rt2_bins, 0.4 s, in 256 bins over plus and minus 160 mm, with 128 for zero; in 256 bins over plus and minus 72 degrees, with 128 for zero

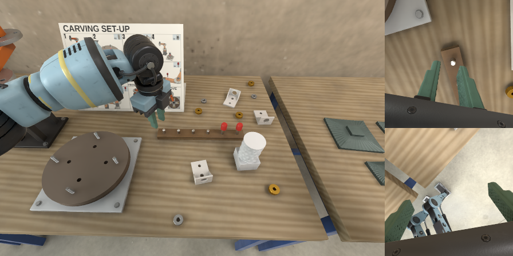R 252 -482 204, -1 0 -100, -58 -82 1, 110. L 565 108 83, 0 1 -100, 87 -49 0, 26. Base. Head 0 50. Camera 209 0 471, 64 0 -77, 0 -100 0

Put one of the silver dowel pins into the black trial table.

0 128 128 128 128 128 128 0 132 120 93 127 128 128 195 128 128 128 128 128
